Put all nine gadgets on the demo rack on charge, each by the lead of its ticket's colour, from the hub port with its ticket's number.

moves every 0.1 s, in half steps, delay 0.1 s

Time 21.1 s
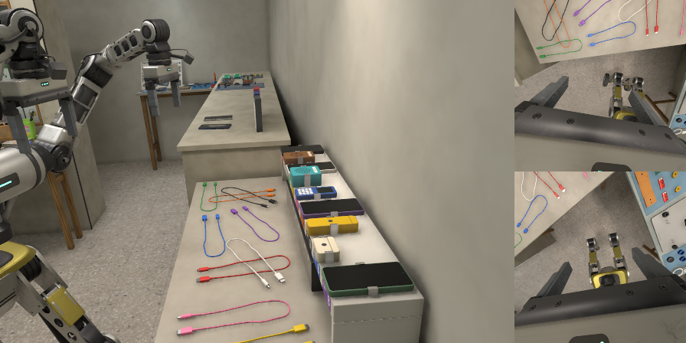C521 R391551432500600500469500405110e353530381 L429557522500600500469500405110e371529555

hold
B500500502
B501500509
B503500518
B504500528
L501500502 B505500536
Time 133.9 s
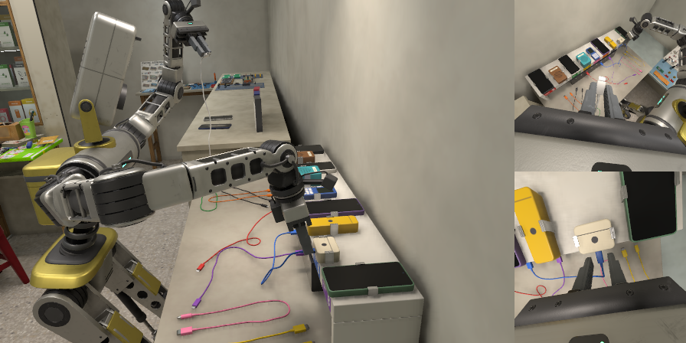C521 R519613421526597502505500400027e442560383 L457522562549566443424500435015e415554607

R489476499 L497500442503508503500
R485474499 L499498433503508503500e516478484
R479474494 L498498425503510503500
R476474491 L498498418503510503500
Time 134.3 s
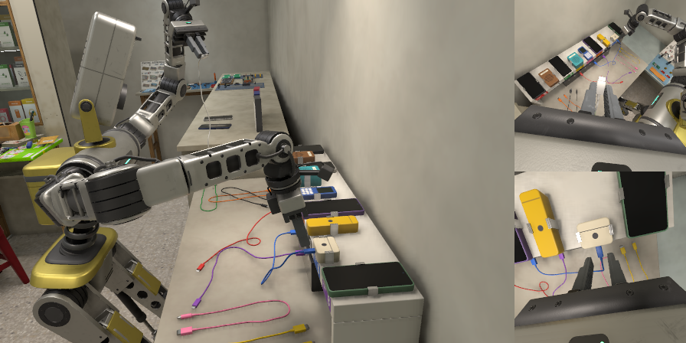C521 R516608421526597501505500400027e440558382 L456522548544569442420500440015e419550604

R474476485500498500500 L498500412506510504500
R470476480499494498500 L499500408506510504500
R467480477501494496500 L500498405506510504500e530464456
R467482477501494496500 L500500405506510504500
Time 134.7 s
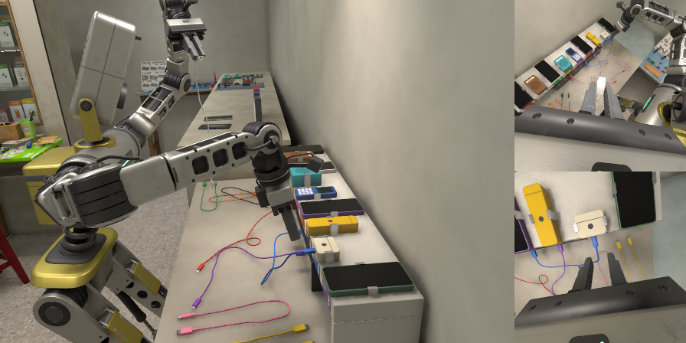C521 R510603418527596502507500400027e434558377 L455522530537572442416500446015e426543595

R467486477501494497500 L499502408505510503500
R465488476501494497500 L497504410505510503500
R465490476501494496500 L497506410506510504500
R464492474499494496500 L499508408506508504500e521470442
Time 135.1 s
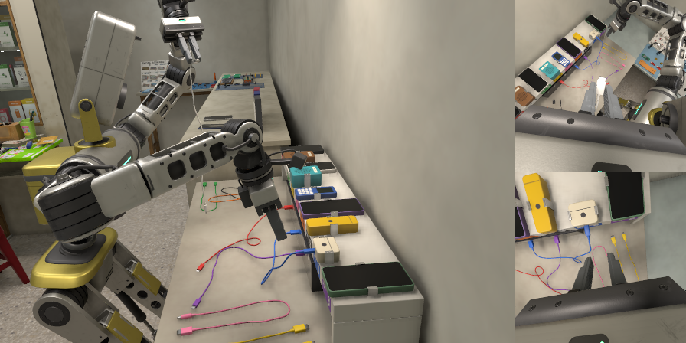C521 R503600413530595504512501401027e426560370 L455522510531576443412500452015e432537584

R466494475499494496500e461508477 L500512411505508503500
R470494479501494496500 L501512415504508501500
R473494482501494497500 L504512425503506501500
R475496481501494497500 L504512431503506503500
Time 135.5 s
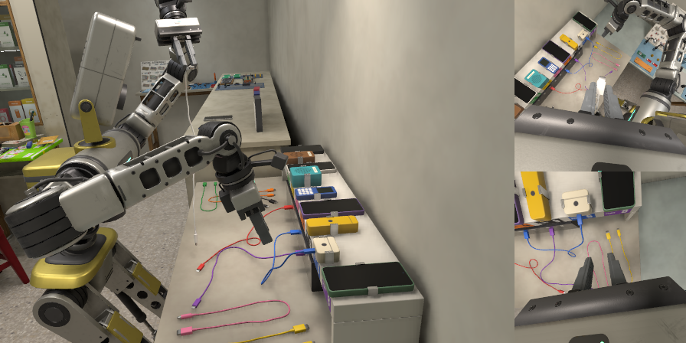C521 R495598408533594506517500401027e418563366 L455525489526579445409500458015e436532571

R478498484501494497500 L504512442503504503500
R481498487501496497500 L502512449503504501500
R484498489501496497500 L501512458503504501500
R486500490 L501510466e502490474
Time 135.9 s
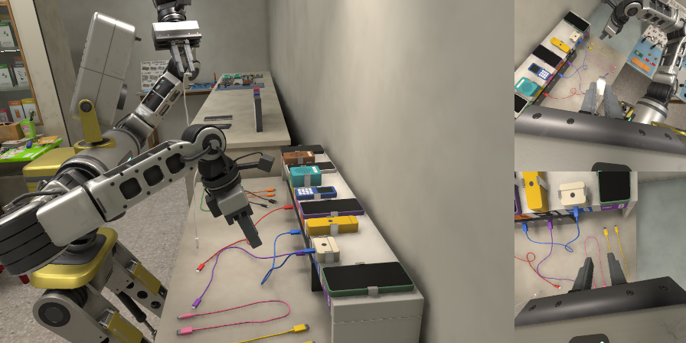C521 R491598405535593507520500402027e413566363 L455528479523581446408500460015e439531562

R489500491499498498500 L501506472502502499500
R491500492 L501504477502502499500
R494500496 L501504483
R497500499 L501500491
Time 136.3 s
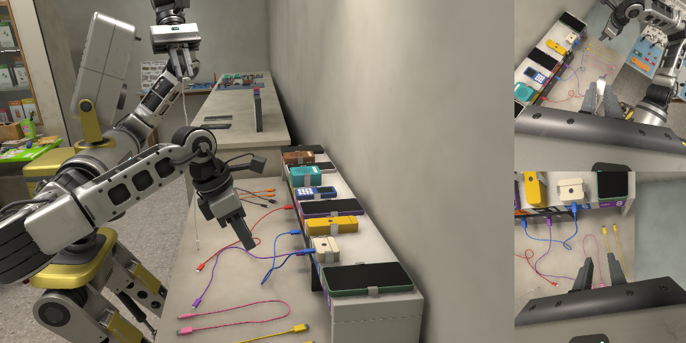C521 R489598403536593508521500402027e411568362 L455529473522582447408500462015e439529558

R498498501 L499500498
hold
hold
hold
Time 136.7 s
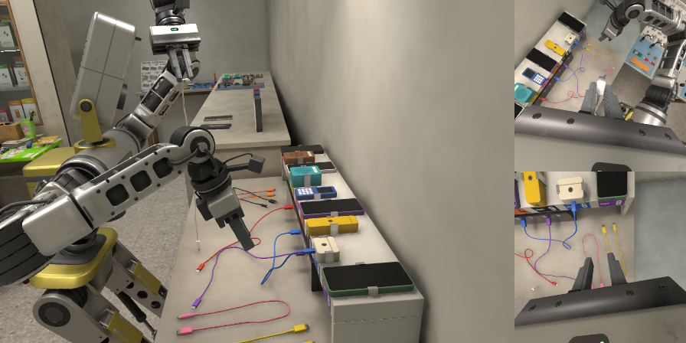C521 R488597403536593508521500402027e411568362 L455529472522582446408500462015e439529558

hold
hold
hold
L501504502
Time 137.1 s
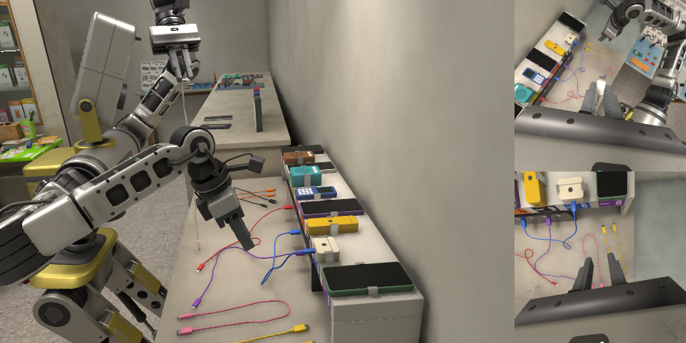C521 R488597403536593508521500402027e411568362 L455529472522582446408500462015e439529558

L500512506503500501500
L499526515
L497538524503498501500
L498548532504496501500
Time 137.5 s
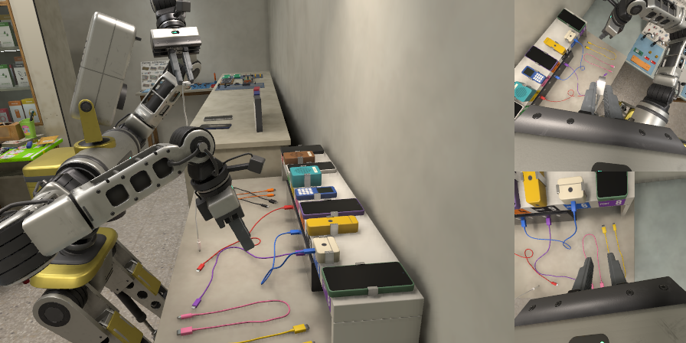C521 R488597403536593508521500402027e411568362 L455533475522582448408500461015e440532562

L499556540505496503500
L499562547505496503500e500528557
L498562551503494501500
L497558554503492501500
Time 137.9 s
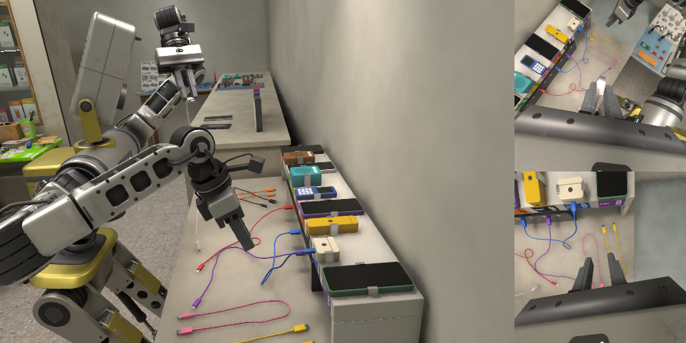C521 R489597403536593508521500402027e411568362 L455545483523584451409500458015e440538574

L496554558503490501500
L495550561503490501500
L496546563503490501500
L498546564501488502500
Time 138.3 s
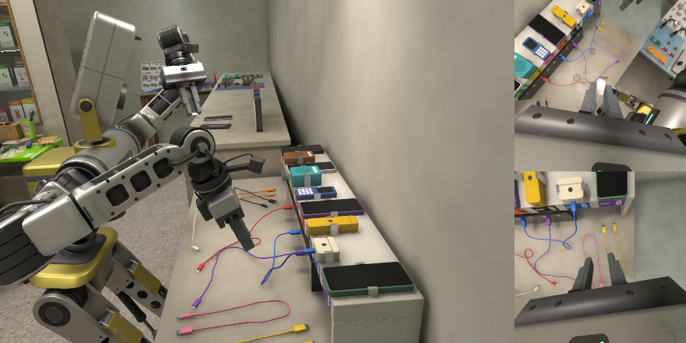C521 R488597403536593508521500402027e411568362 L454558498526585454413500451015e437546586

L498548564501486502500
L499552561503484501500e461536555
L499554559502484499500
L502554556500482500500
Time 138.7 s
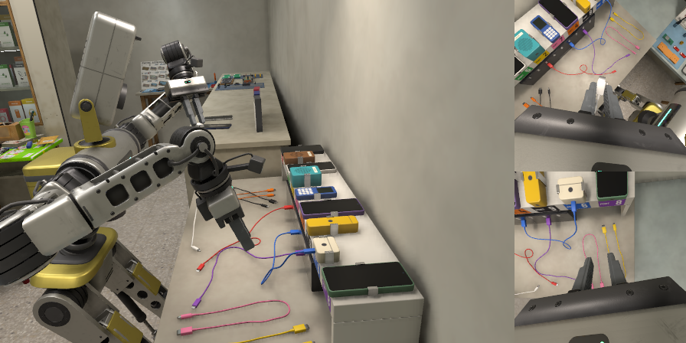C521 R488597403536593508521500402027e411568362 L454567509530585457418500443015e430554599

L506554557501480502500
L515556556503478501500
L522556552502476499500
L531554549500474500500
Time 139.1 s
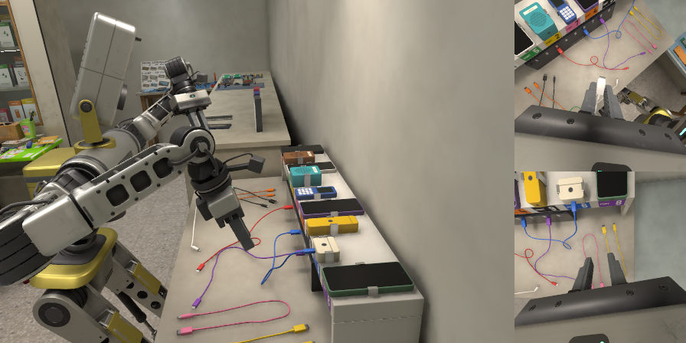C521 R488597403536593508521500402027e411568362 L456579521536585462427500431015e422563607

L539552546500472500500
L544552544500472500500
L547552541500472500500
L548552537500470500500
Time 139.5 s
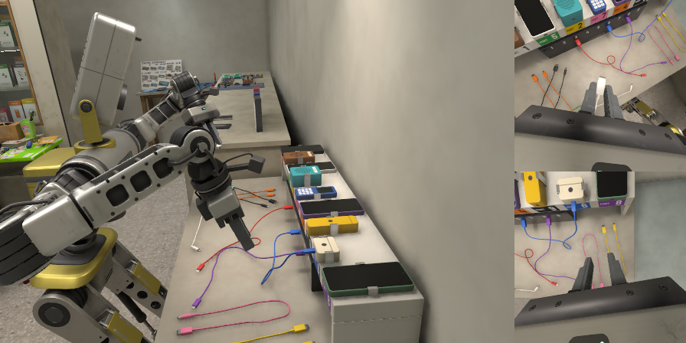C521 R488597403536593508521500402027e411568362 L465590531543585470443500418015e418570611

L548552530502470499500e497512503
Re497498499 L549554526502472499500
L551554521499472498500e516512497
L554556518499472498500
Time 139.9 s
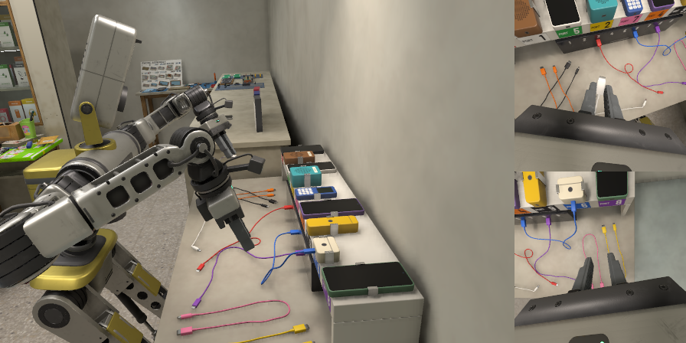C521 R488597403536593508521500402027e411567362 L477603537549585481464500407015e419572611

L558558515500472500500
L559552512500474500500
L558550510499476498500
L556554511501478497500
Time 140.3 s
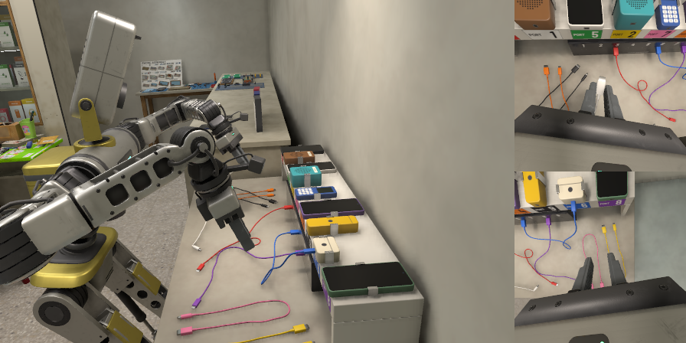C521 R488597403536593508521500402027e411567362 L488614540552585490481500402015e426576608

L555556513501478497500
L552556516499482498500
L548558518500484500500e521514487
L544560519500486500500
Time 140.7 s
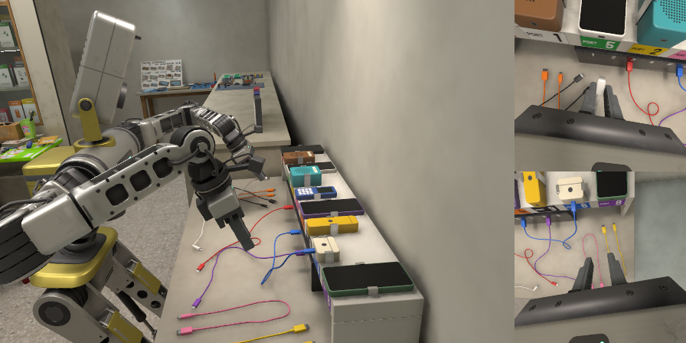C521 R488597403536593508521500402027e411568362 L499626543553585498495500400015e432580604

L540558520499488498500
L531550517499492498500
L523542513500494500500
L518528509
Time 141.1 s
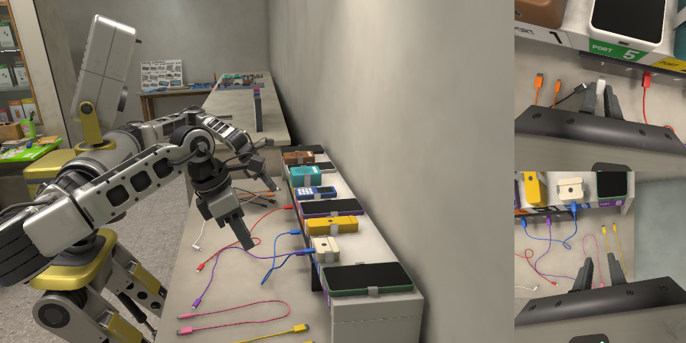C521 R488597403536593508521500402027e411569362 L507637547554584502503500400015e435584602

L510516505
L503508503
hold
hold
